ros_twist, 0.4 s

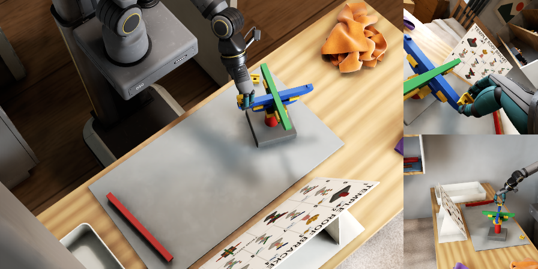R 483 102 1050, -1 -3 -100, 94 -33 0, 22, tips 14 23 106, 18 58 107, 3 57 107. Camera 1000 -398 2268, -37 26 -89, 62 78 -3

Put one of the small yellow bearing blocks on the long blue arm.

twist: {linear: {x: 0.000, y: 0.001, z: -0.009}, angular: {x: 0.00, y: 0.00, z: 0.00}}
gripper: {position: 0.008}
thumb: {thumb_x: 0.000, thumb_y: 0.000, thumb_z: 0.000}
index: {index_x: 0.000, index_y: 0.000, index_z: 0.000}
middle: {middle_x: 0.000, middle_y: 0.000, middle_z: 0.000}
